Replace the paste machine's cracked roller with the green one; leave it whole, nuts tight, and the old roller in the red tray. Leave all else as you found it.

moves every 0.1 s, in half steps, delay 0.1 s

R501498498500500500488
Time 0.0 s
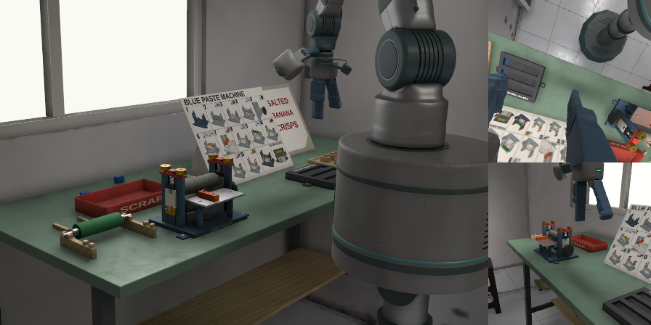C514 R552572677499600500442500419090e572434619

R490500492500504500500
R471502486500512500500
R446506478500522500500
R426512470500532500500
R412514466500536500500
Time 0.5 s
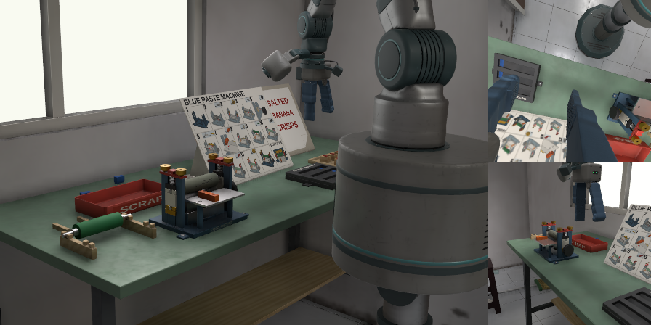C514 R544573674500600500433500426078e569435619

R408514465502538501500
R409514463502538501500
R411514463501538503500
R408514465501538503500
R408516465499538502500
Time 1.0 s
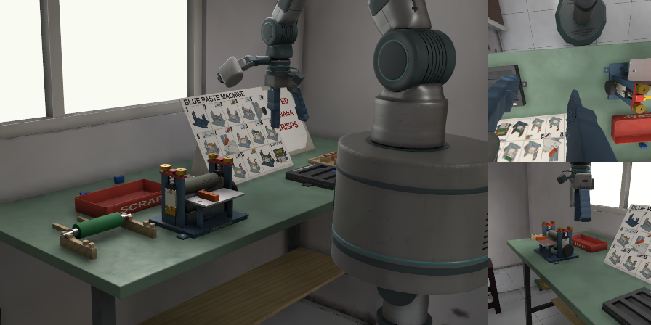C514 R520577666501600500411501454078e555438618

R408514465499538502500
R411514463501538503500
R411514463501538503500
R411514463501536503500
R422512469499532502500
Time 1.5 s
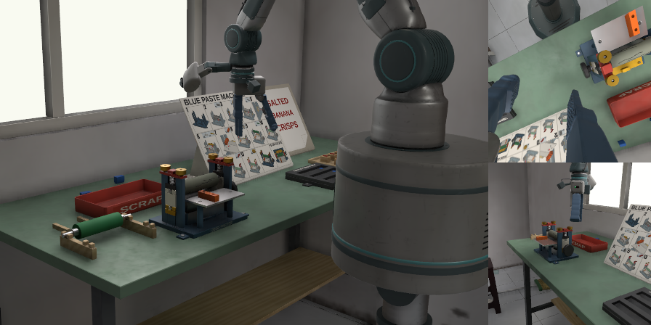C514 R496582658501600500401501487078e541444616

R440508478499524502500
R465504486501516503500
R485500493
hold
hold
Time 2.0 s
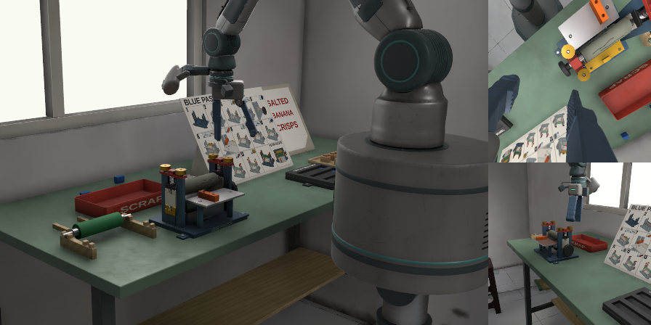C514 R485584654500600500400500503078e534448614

hold
hold
R503496499
hold
R503496497
hold
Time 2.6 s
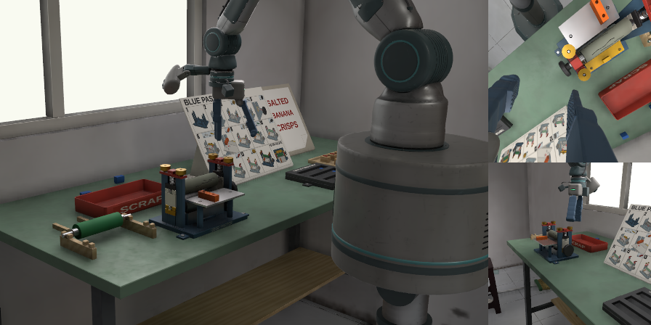C514 R485584654500600500400500503078e534448614

hold
R501500498
R491514495
R482528490498498499500
R483536488
R486530491500498500500
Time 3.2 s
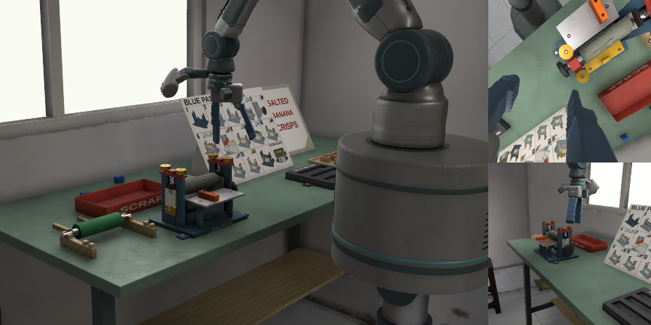C514 R484587653500600500400500503078e532450614

R494520494
R497510495
R491504490
R480500483
R481498476
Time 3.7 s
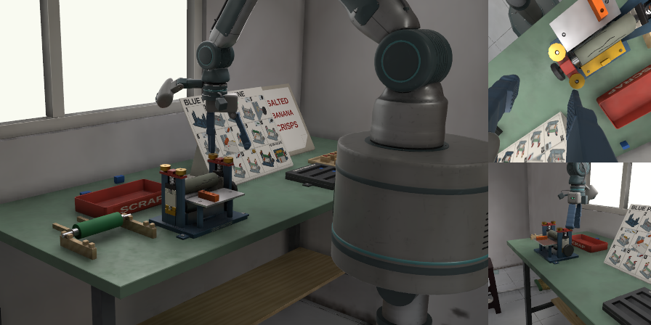C514 R481592651500600500400500502078e528454615

R487498470
R494498466
R501496465
R503496467
R502498469
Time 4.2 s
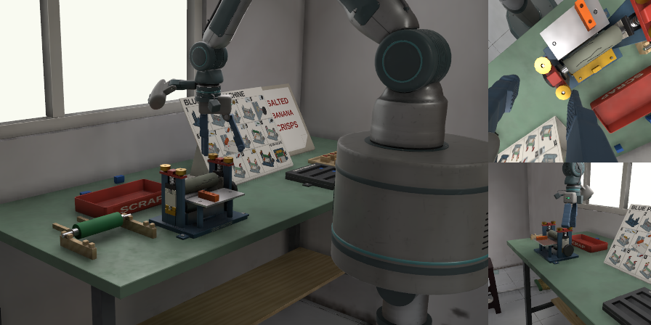C514 R477592644500600500400500502078e526453611

R505498472
R511498474
R520496479
R530498487
R534498499
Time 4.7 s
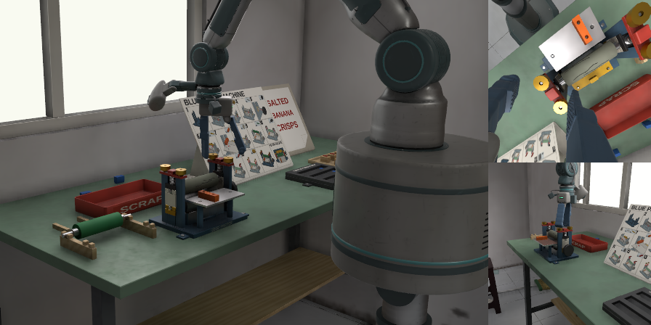C514 R479592638500600500400500502078e526451608

R533498509
R528498518
R522498529
R514498534
R508498532
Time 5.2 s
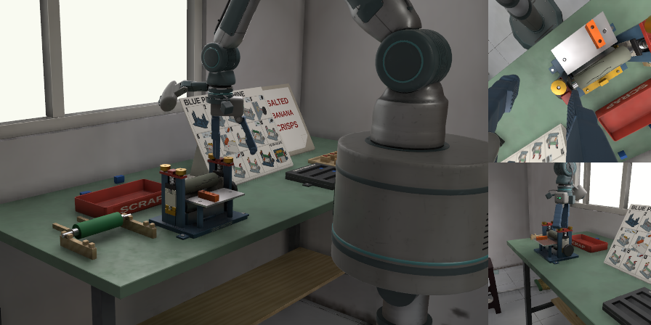C514 R486592639500600499400500501078e529449610

R500496532
R493498533
R485498533
R480500527
R479500518
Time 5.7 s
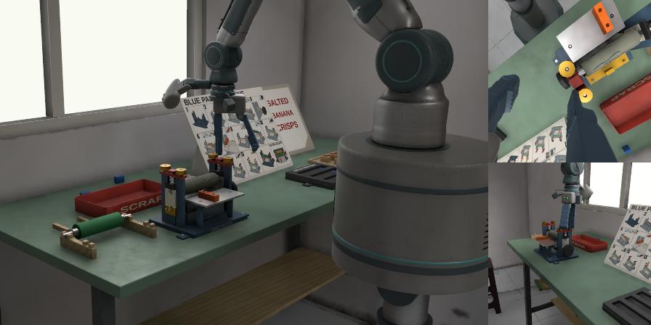C514 R486592647500600499400500502078e530451614

R471500511
R468500500
R472500490
R479496480
R486496472
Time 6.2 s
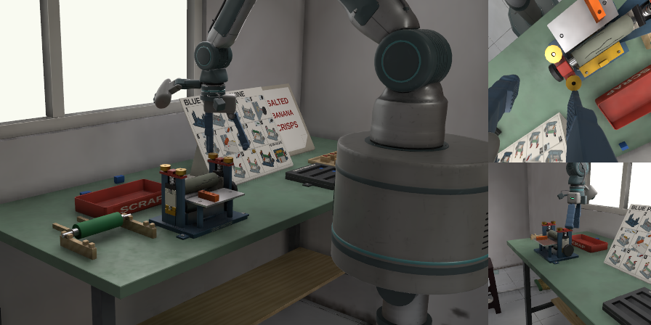C514 R479592650501600500400501502078e527454615

R494496466
R501498466
R503498467
R502498469
R506498470
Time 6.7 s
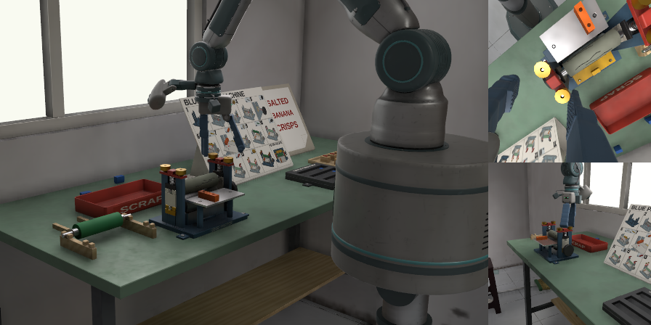C514 R477592643500600500400500502078e526453611

R510498472
R520498479
R529496489
R534496501
R533498509
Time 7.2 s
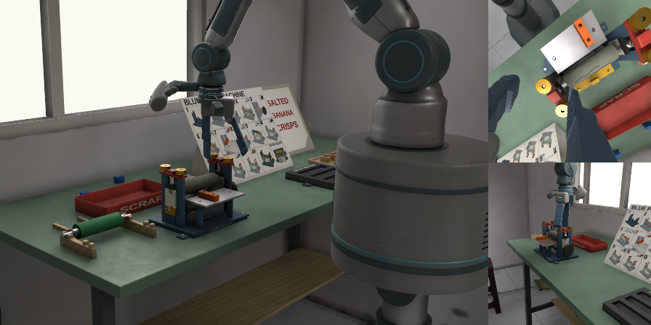C514 R480592637500600500400500502078e527450608

R528498518
R522498529
R514498534
R508498532
R500498532
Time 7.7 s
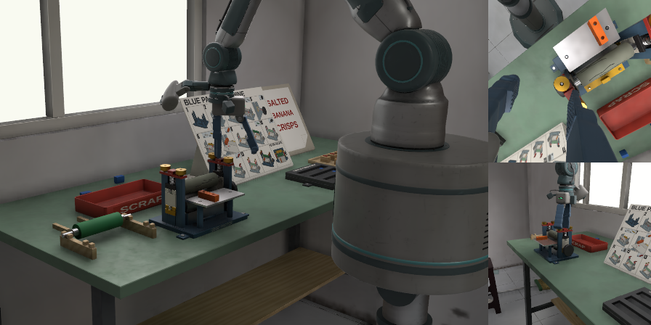C514 R487592641500600499400500502078e530449611

R491498533
R483498532
R478498528
R477498518
R471496511
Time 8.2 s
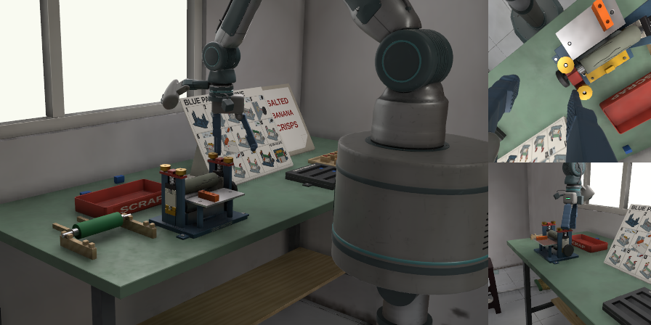C514 R485592648501600499400501502078e529452614

R468498502
R471498492
R479498480
R486496472
R496496467
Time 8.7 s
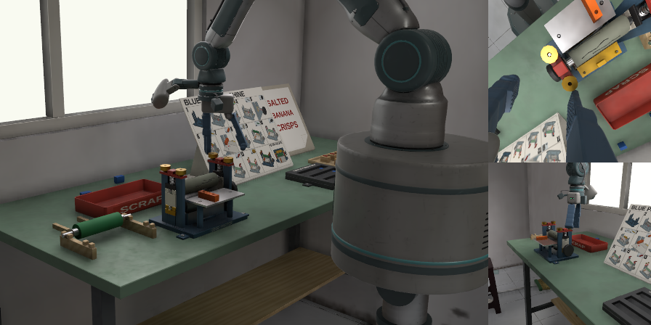C514 R478592649500600500400500502078e526454614

R501496466
R501498466
R502498469
R506498470
R511498474
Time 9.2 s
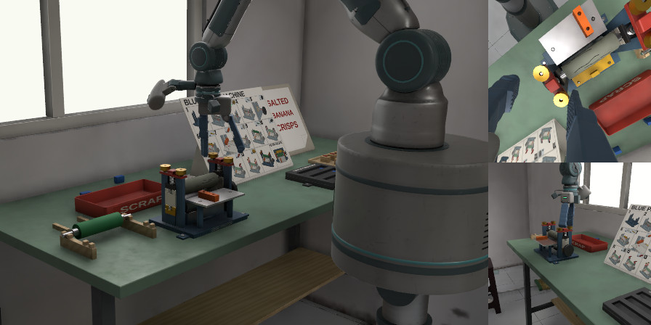C514 R477592641500600500400500502078e526452610

R520498479
R530498487
R534498499
R533498509
R525498519
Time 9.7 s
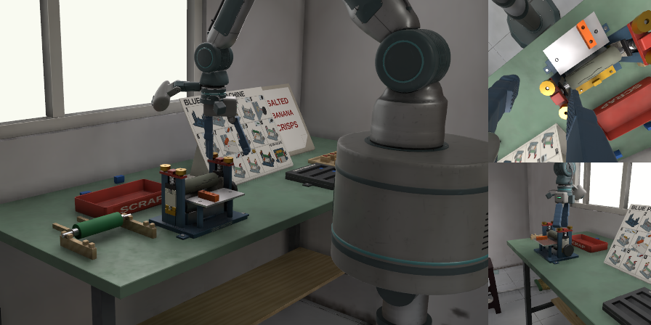C514 R482592637500600500400500502078e527450608

R522498529
R514498534
R507498534500498500500
R499498535502484501500
R486498542502468501500
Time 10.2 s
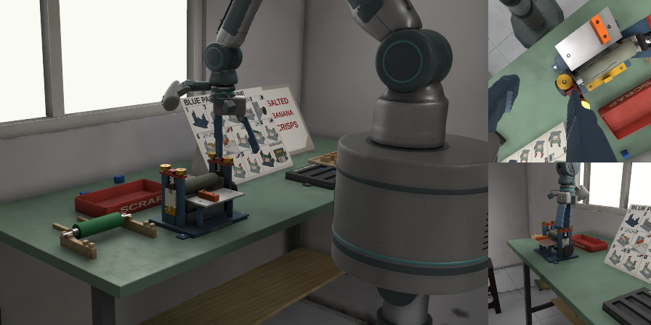C514 R487592642501600499400501501078e530450612

R472496539501460503500
R463496530501460503500
R466498512502460501500
R461498502501460503500
R463498485499460502500
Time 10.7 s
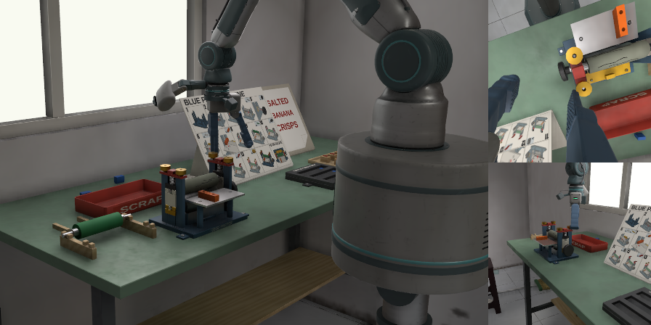C514 R482592651501600500405501468078e528453615

R468498476500462500500
R483496482500476500500
hold
R503498499499498502500
hold
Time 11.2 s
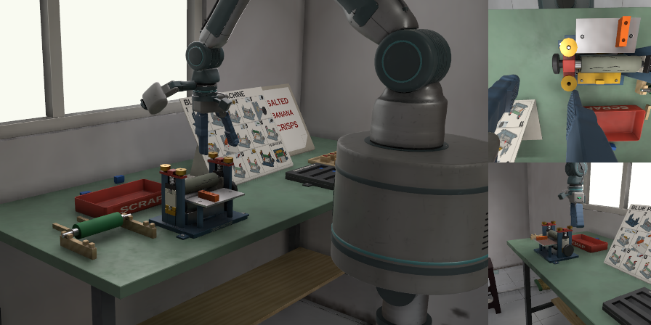C514 R475592648501600500416501445078e525455613

R503498499
R503498497500498500460
R505498485500484500500
R508498471500470500500
R519498464501462498500
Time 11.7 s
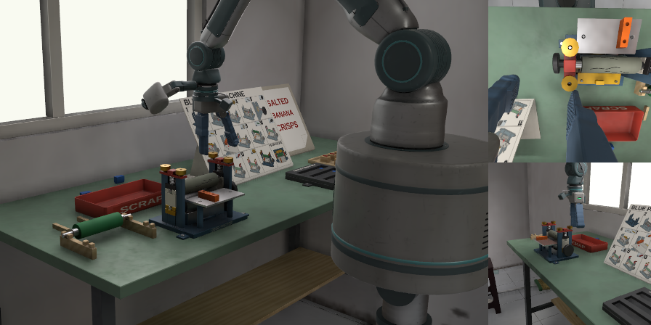C514 R475592647500600500419500441077e525454613

R527498469499462497500
R527498475498474499500
R521498482
R505502491
R489508502
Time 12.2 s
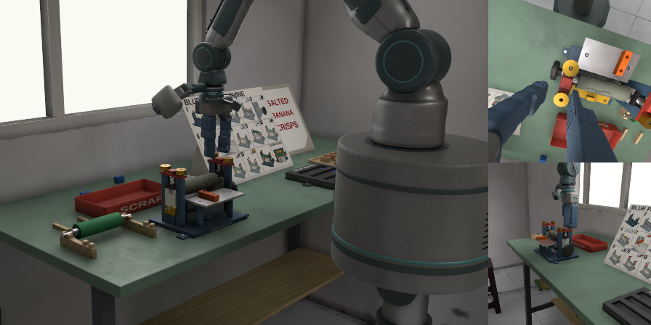C514 R480592640500600500436500423038e527451609

R487510506
R496508507
R501502503
hold
hold
